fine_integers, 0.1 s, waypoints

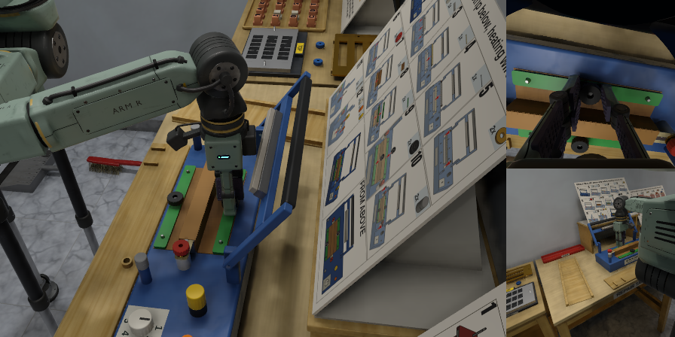R 647 -227 88, 0 0 -100, 16 -99 0, 26. Base. Camera 794 -821 660, -13 76 -64, 99 14 -4
64705,-22693,8753,31287,2479,-8,2565,0,0,0

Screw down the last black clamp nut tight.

64540,-22279,8750,31035,-5206,-54,2240,35,61,3
